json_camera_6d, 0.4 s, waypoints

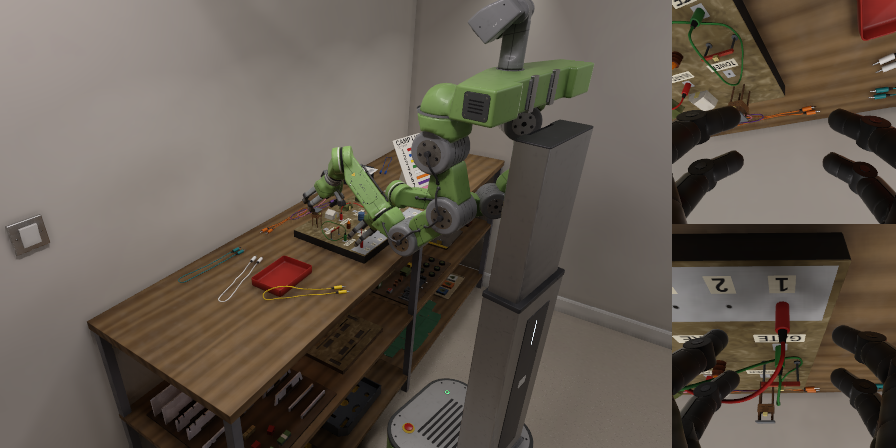R 91 40 1719, -47 55 69, -59 39 -71, 76, tips 18 -48 147, 18 43 148, -18 45 148, -18 -44 148. L -57 -70 1632, -31 50 81, -84 26 -48, 59, tips 18 37 138, 18 -38 139, -18 -38 138, -18 38 139. Base. Camera 921, 0 -89 -47
{"right": {"position": [0.091, 0.040, 1.719], "rotation": [0.656, 0.742, -0.139, -0.587, 0.386, -0.711], "gripper": 0.076, "thumb": [0.018, -0.048, 0.147], "index": [0.018, 0.043, 0.148], "middle": [-0.018, 0.045, 0.148], "ring": [-0.018, -0.044, 0.148]}, "left": {"position": [-0.057, -0.070, 1.632], "rotation": [0.451, 0.826, -0.337, -0.836, 0.259, -0.485], "gripper": 0.059, "thumb": [0.018, 0.037, 0.138], "index": [0.018, -0.038, 0.139], "middle": [-0.018, -0.038, 0.138], "ring": [-0.018, 0.038, 0.139]}, "base": [0.000, 0.000, 0.000]}

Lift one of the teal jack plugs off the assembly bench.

{"right": {"position": [0.120, 0.024, 1.686], "rotation": [0.656, 0.742, -0.139, -0.588, 0.387, -0.711], "gripper": 0.090, "thumb": [0.018, -0.052, 0.147], "index": [0.018, 0.054, 0.146], "middle": [-0.018, 0.053, 0.147], "ring": [-0.018, -0.053, 0.147]}, "left": {"position": [-0.056, -0.070, 1.631], "rotation": [0.451, 0.827, -0.336, -0.836, 0.258, -0.485], "gripper": 0.059, "thumb": [0.018, 0.037, 0.139], "index": [0.018, -0.038, 0.139], "middle": [-0.018, -0.039, 0.139], "ring": [-0.018, 0.038, 0.139]}, "base": [0.000, 0.000, 0.000]}
